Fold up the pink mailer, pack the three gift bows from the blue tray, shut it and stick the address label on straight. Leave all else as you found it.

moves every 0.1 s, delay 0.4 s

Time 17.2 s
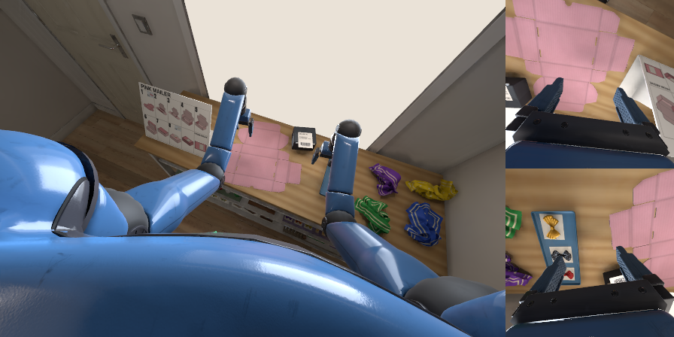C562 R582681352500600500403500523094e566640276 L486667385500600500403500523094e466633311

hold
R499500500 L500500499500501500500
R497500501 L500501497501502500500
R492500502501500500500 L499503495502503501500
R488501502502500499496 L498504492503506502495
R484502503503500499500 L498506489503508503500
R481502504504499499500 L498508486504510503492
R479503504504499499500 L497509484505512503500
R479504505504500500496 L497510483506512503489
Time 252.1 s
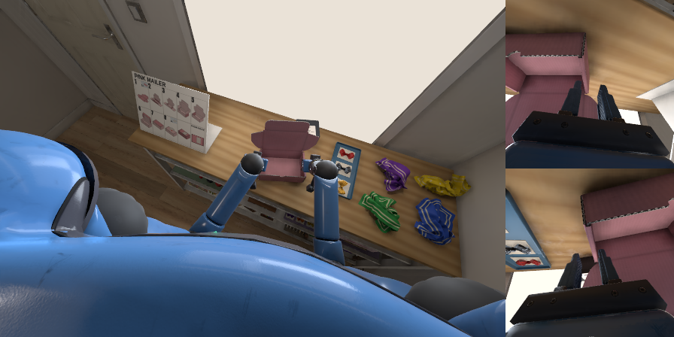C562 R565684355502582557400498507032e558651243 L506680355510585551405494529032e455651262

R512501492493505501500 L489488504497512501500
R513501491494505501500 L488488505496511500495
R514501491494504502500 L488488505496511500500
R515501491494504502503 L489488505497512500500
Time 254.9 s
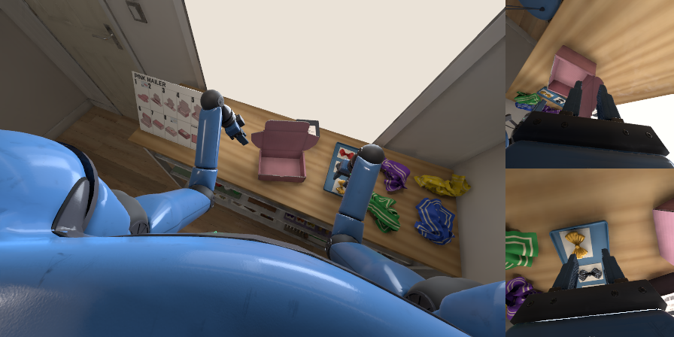C562 R600688336502600509408499539044e568647259 L492660369541591503473509596030e458642297

hold
hold
R500500500500500500505
R502501500
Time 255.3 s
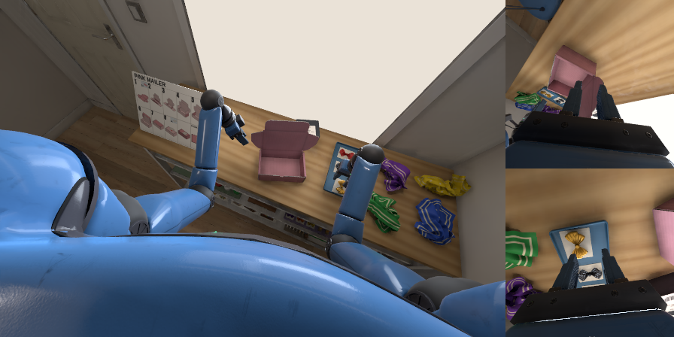C562 R600688336502600509408499539044e568647259 L492660368541591503473509596030e458642296

R503502499499501500500
R504502498499501501500
R504502498499500501505
R505503499499500500497
R505503499499501500500
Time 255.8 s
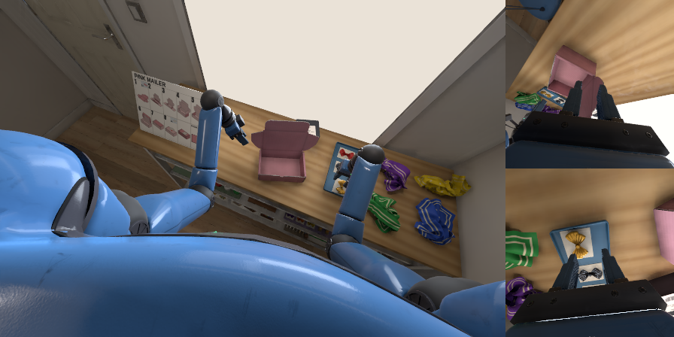C562 R601688336502600508408499540044e569646260 L492660368541591503473509596030e458642296

R504503498499501500500
R504503498499501500507
R504503499
R504503499499500501500
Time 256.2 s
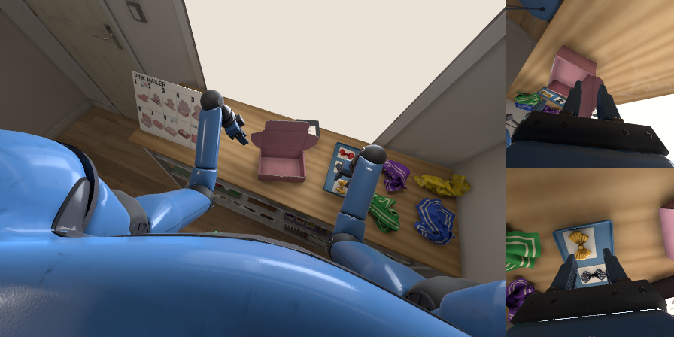C562 R603689336502600507409499540049e570646260 L492660368541591503473509596030e458642296

R504504499498501501500
R504504499
R503504498
R503504498499500500500
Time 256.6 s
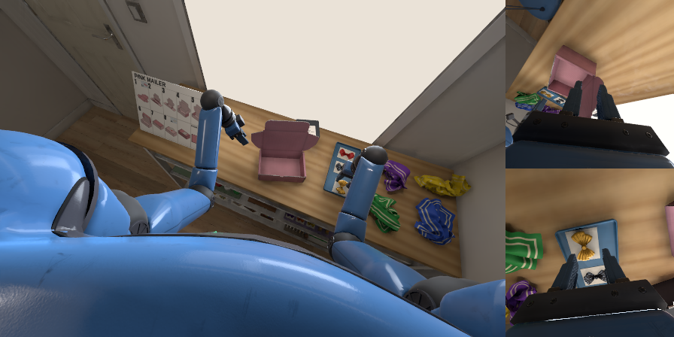C562 R604691335501600506409499541046e570646261 L492660368541591503473509596030e458642296

R502504498498501500500
R502504499
R501505499499501501500
R501505499
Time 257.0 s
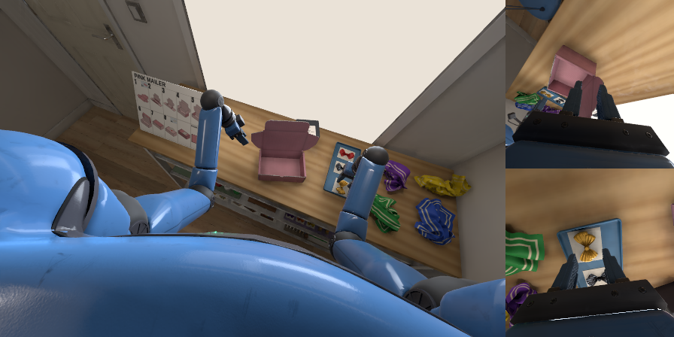C562 R606693334501600504409499542046e571646261 L492660368541591503473509596030e458642296

R501505500499500500500
R500505500
R500505500
R500506500
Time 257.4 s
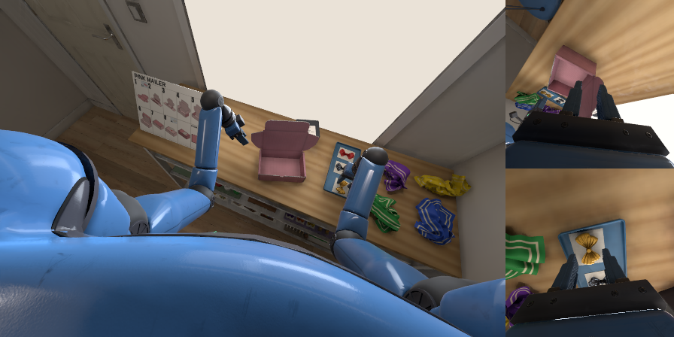C562 R607695334500600501410499543046e572645262 L492660368541591503473509596030e458642296

R500506500
R500505500
R500505499
R500505499
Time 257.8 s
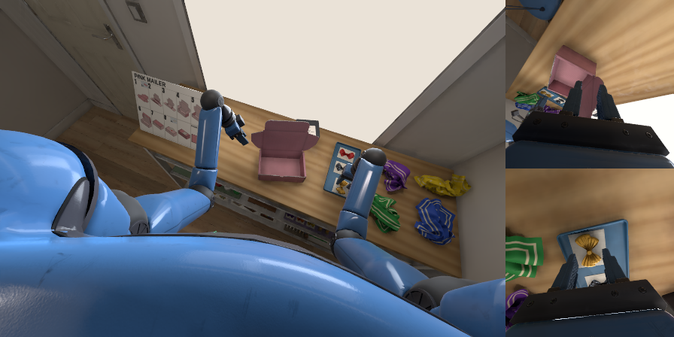C562 R607698334500600500410500543046e572645262 L492660368541591503473509596030e458642296

R500505500
R500505500
R500505500
R500504500
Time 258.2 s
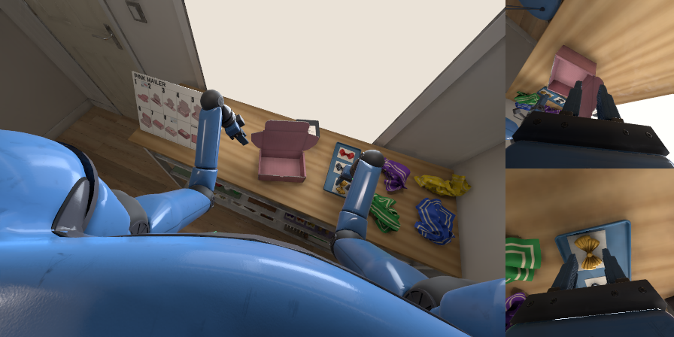C562 R607700334500600501410500543046e572645262 L492660368541591503473509596030e458642296

R500503500
R500502500
hold
R500501500
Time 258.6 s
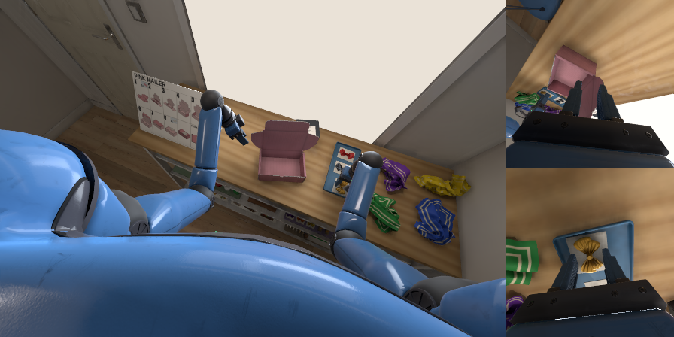C562 R607703334500600500410500543046e572645262 L492660368541591503473509596030e458642296

R500501500
R500501500
R500501499
R500501499
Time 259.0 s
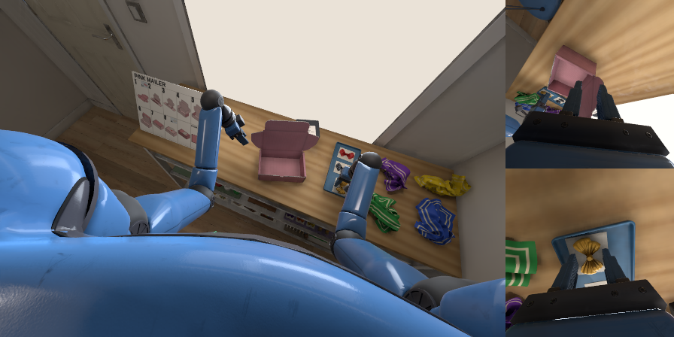C562 R607703334500600501410500543046e572645262 L492660368541591503473509596030e458642296

R500501500
R500501500
R500502500
hold
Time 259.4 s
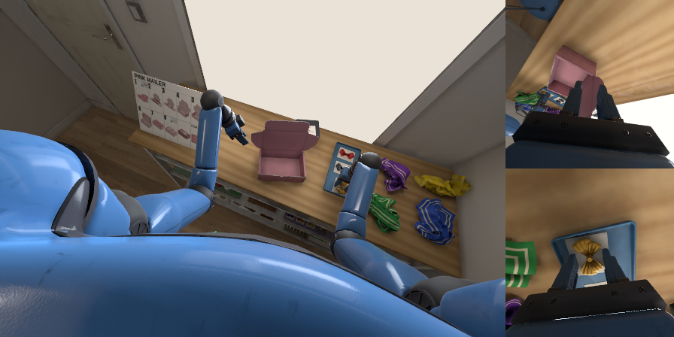C562 R607704334500600501410500543046e572645262 L492660368541591503473509596030e458642296

R500500500
hold
hold
hold
hold
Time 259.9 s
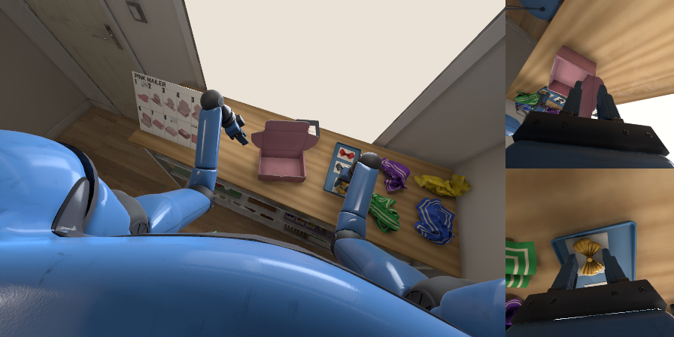C562 R607704334500600501410500543046e572645262 L492660368541591503473509596030e458642297

hold
R500500500500500500497
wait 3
R500500500500500500497
hold
R500500500500500500497
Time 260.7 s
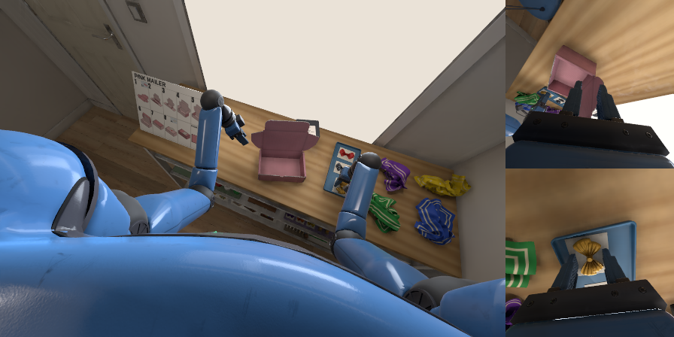C562 R607704334500600500410500543043e572645262 L492660368541591503473509596030e458642296

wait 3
R500497500
R500494500
R500488500
R499483500
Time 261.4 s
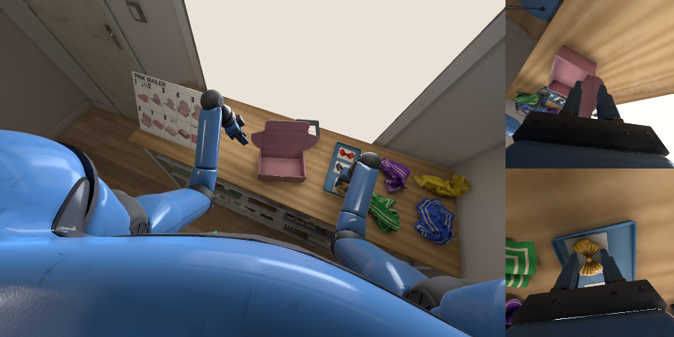C562 R607704334500600500410500543041e572645262 L492660368541591503473509596030e458642297

R498480500
R496480501500499500500
R490481503500497500500
R482482505499497500500
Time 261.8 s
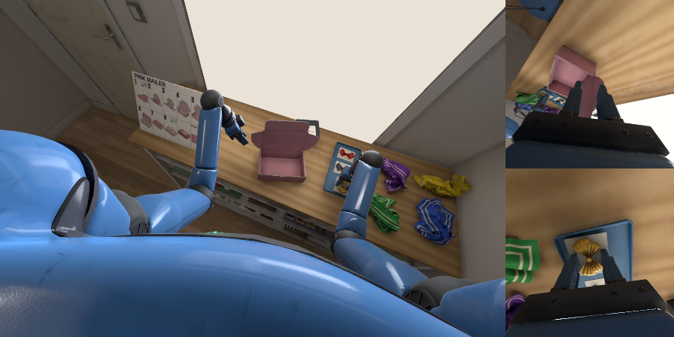C562 R607699334500600501410500543041e572645262 L492660368541591503473509596030e458642296

R475483506499497501500
R470485508500496501500
R468488509500496500500
R468490509500497500500
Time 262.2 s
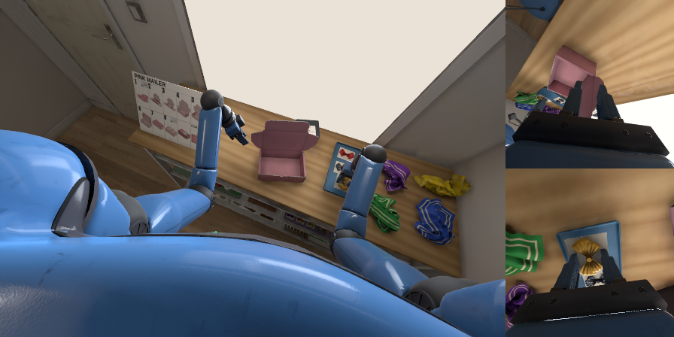C562 R602691335501600500409500541041e570645263 L492660368541591503473509596030e458642297

R469493509500497500500
R471497509500496500500
R473498510500495501500
R474499511500495501500
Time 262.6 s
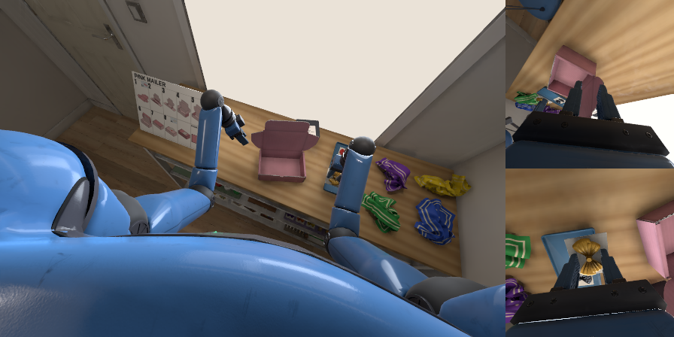C562 R590686338500600500407500536041e568645264 L492660368541591503473509596030e458642296

R475499512500495500500
R475500513500495500500
R474500514500495501500
R474500514500495501500
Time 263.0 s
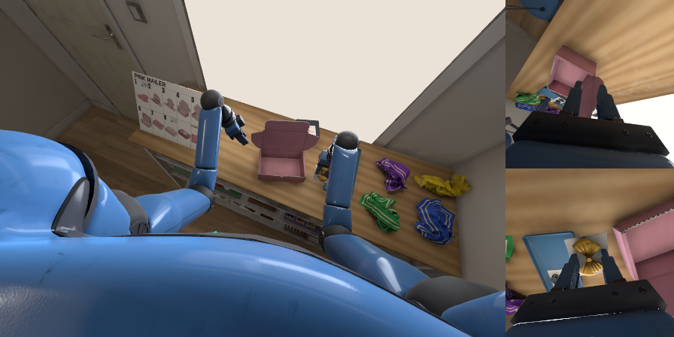C562 R576684343500600500404500529041e563644267 L492660368541591503473509596030e458642296

R474499515501495500500
R474499515501495500500
R473500514500495500500
R473499513500495500500
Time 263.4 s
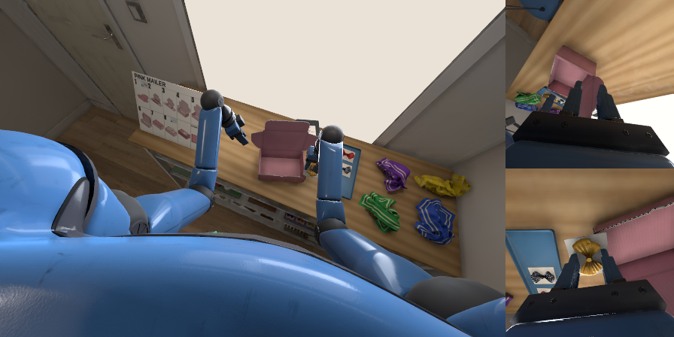C562 R565684349500600500402500522041e560643272 L492660368541591503473509596030e458642296

R473499511500495500500
R473499510500495501500
R472500507500496501500
R472500506
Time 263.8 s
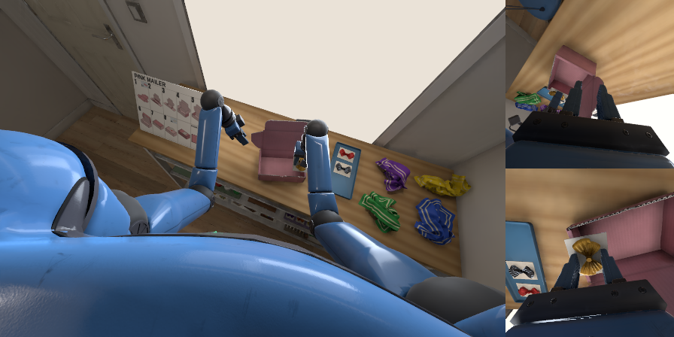C562 R553684355500600500401500514041e556640277 L492660368541591503473509596030e458642296

R472502504501498500500
R472502503501498500500
R472503502500498500500
R473503501
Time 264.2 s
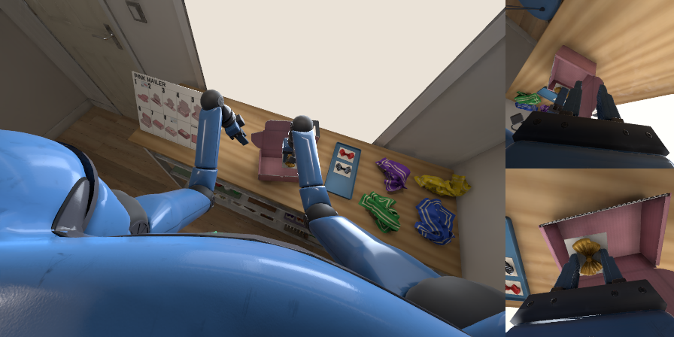C562 R541684359500600500400500508041e551637281 L492660368541591503473509596030e458642296

R476503499500499500500
R481502499500498501500
R487501500
R493500500
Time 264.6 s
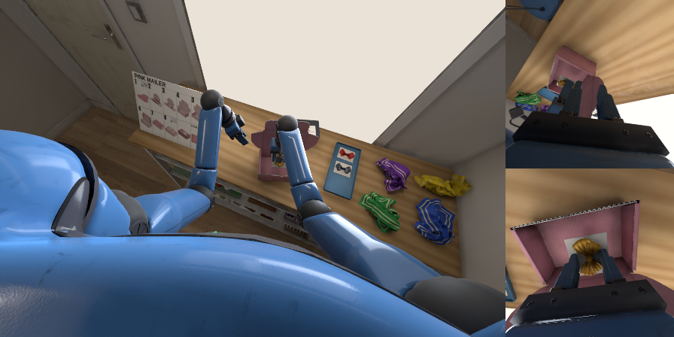C562 R530685360500600500400500506041e547636282 L492660368541591503473509596030e458642296

hold
R499500499
hold
hold
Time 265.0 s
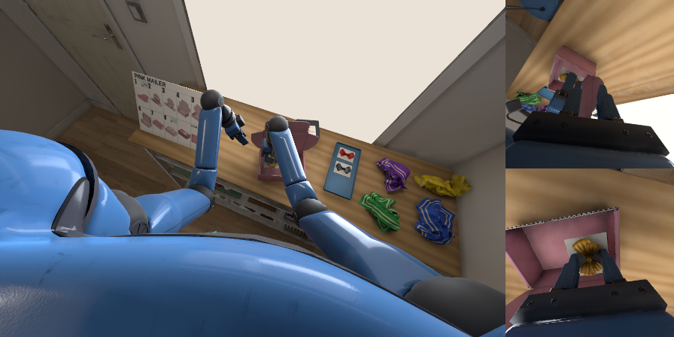C562 R522686360500600500400500504041e544635283 L492660368541591503473509596030e458642296

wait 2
R500501500
R500504500
R499508500
R499511499500500499500
R499513499
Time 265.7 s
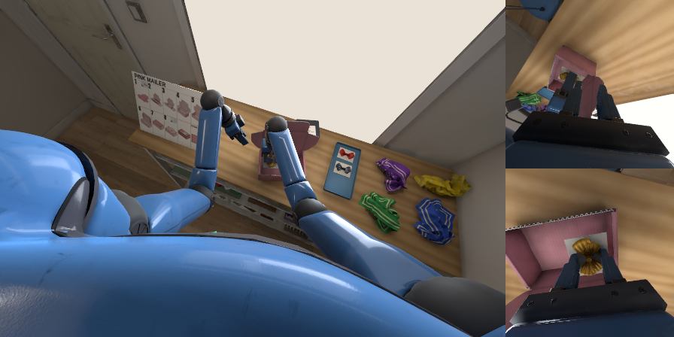C562 R522687360499600500400499504041e544635283 L492660368541591503473509596030e458642296

R498515499
R498515500501500500500
R499514501
R500515500
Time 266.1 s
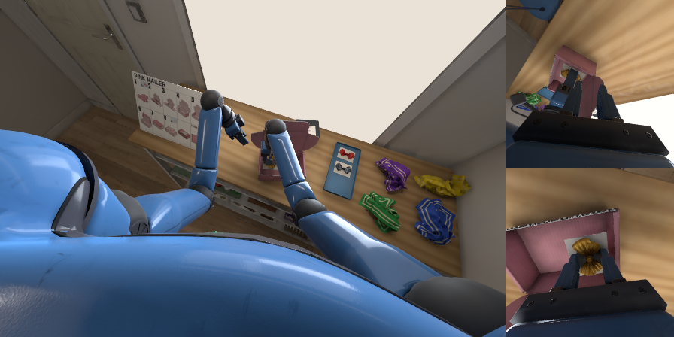C562 R521691359500600500400500504041e543635283 L492660368541591503473509596030e458642296

R499514500
R499514500
R499512500
R500509500
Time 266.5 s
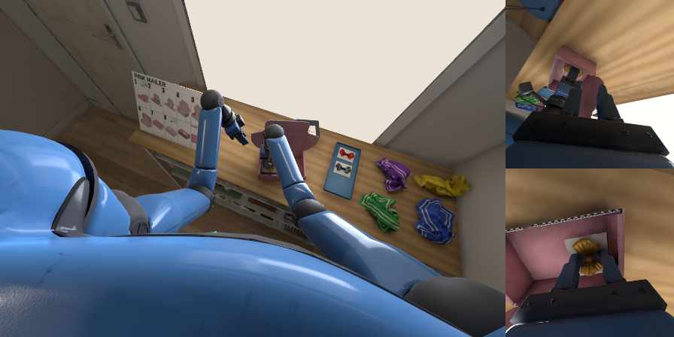C562 R521697360500600501400500504041e543635283 L492660368541591503473509596030e458642296

R500505500
R500502500
hold
hold
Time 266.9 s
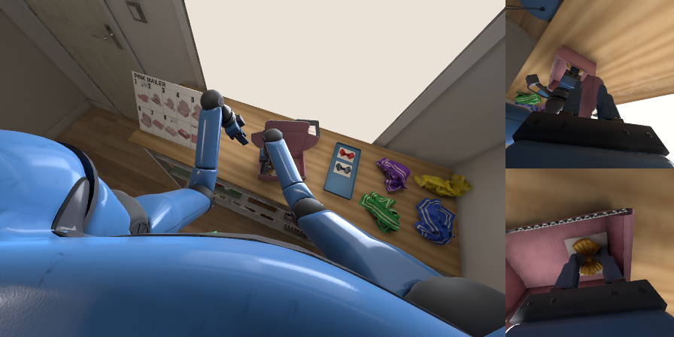C562 R521704360500600501400500504041e543635283 L492660368541591503473509596030e458642296

R501499500500500500506
hold
R501499500
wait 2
R500500500
hold
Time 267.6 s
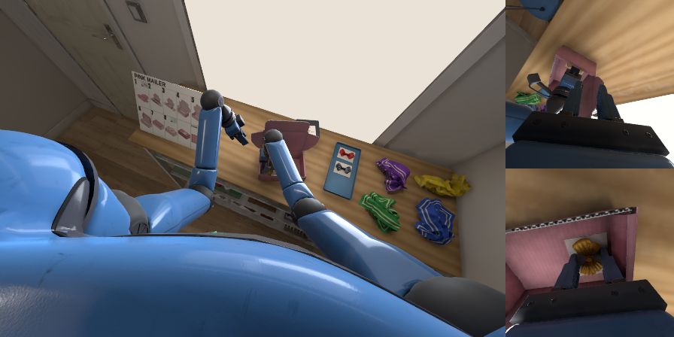C562 R521704360500600501400500504041e543635283 L492660368541591503473509596030e458642296

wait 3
R500497499
R500493499
R501488499
R501483499500499500500
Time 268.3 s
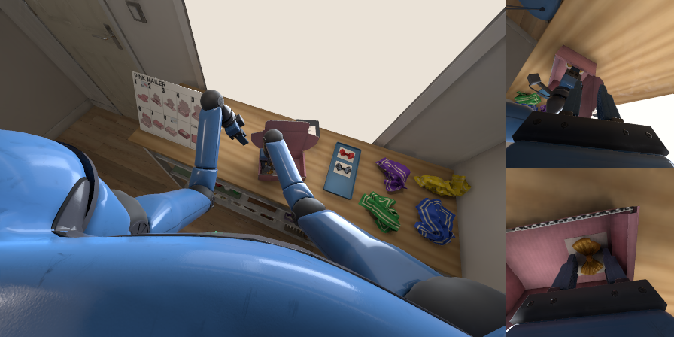C562 R521704360500600501400500504047e543635283 L492660368541591503473509596030e458642296

R503477498
R505472498499500500504
R508470498
R511471498500500500500
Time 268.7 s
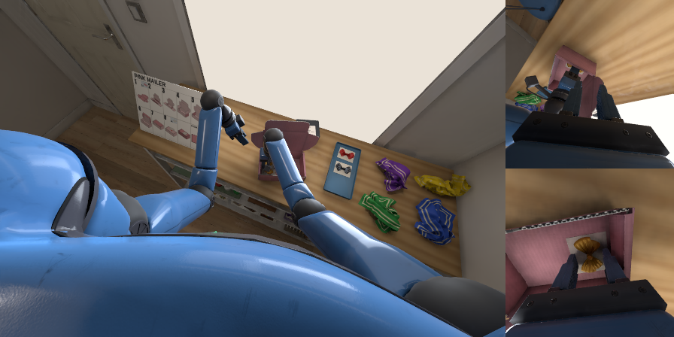C562 R521701360500600501400500504047e543635283 L492660368541591503473509596030e458642296

R514481497500498500500
R517492497500496500500
R521497496500494500500
R525498496500493500500
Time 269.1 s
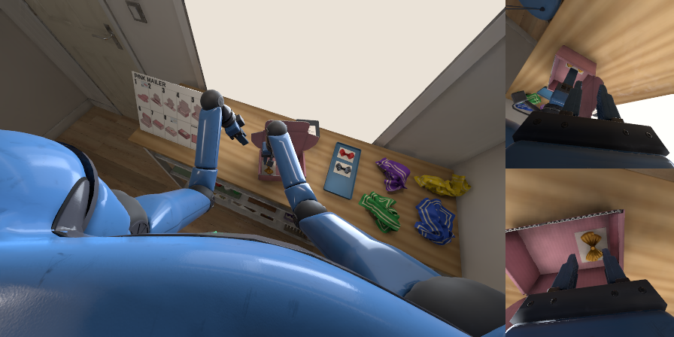C562 R523689359500600500400500503047e544636282 L492660368541591503473509596030e458642296

R529499496499493500500
R532499495499493500500
R534499494500493500503
R535499494500493500500
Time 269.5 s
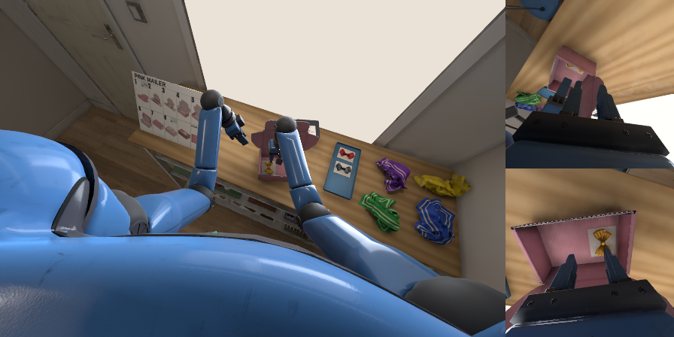C562 R531684358500600501400500498051e548637280 L492660368541591503473509596030e458642296

R534499494500493499500
R533499494500493499500
R532499495500492500500
R530500496500491500497
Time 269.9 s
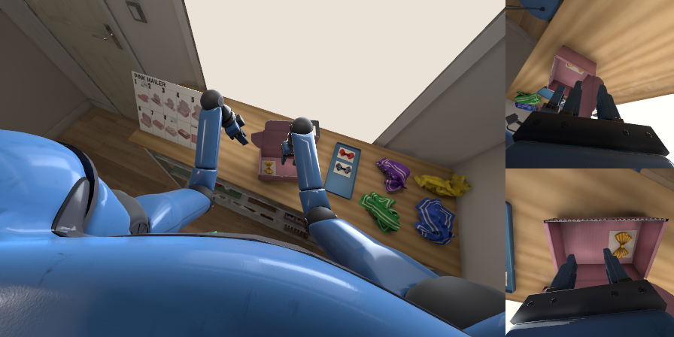C562 R545684356499600500401499487051e553639278 L492660368541591503473509596030e458642296

R529501496500488500500
R528501495500486499500
R527501496500485499500
R526502497500485500500
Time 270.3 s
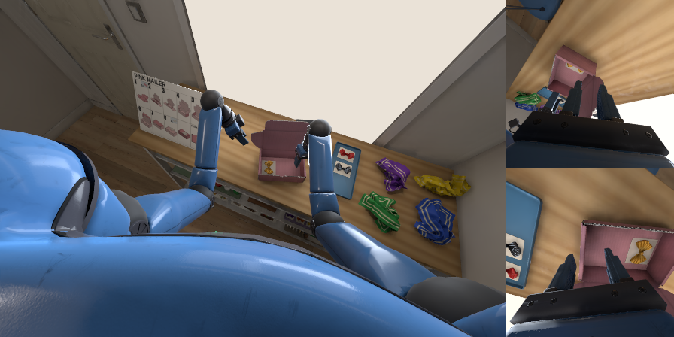C562 R560683353499600500403499475054e558641275 L492660368541591503473509596030e458642296

R526502498500485500500
R527502498500485500500
R527503499500485500500
R526504499500485500504
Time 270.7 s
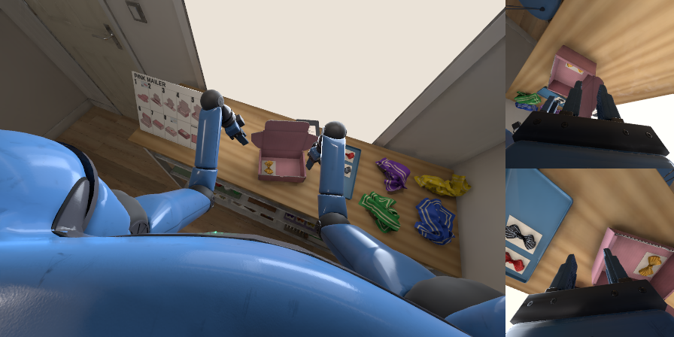C562 R573684352500600500411500454051e564641274 L492660368541591503473509596030e458642296

R526504499500486499500
R526503501501486499500
R529504504501487500500
R532506507500489500504
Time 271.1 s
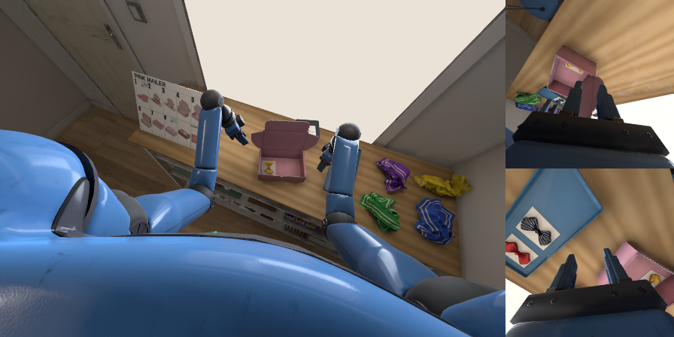C562 R585685351499600500425499434051e568640275 L492660368541591503473509596030e458642296

R533508510500489500497
R532510512500489499500
R528512511500489499500
R523514509500489500500
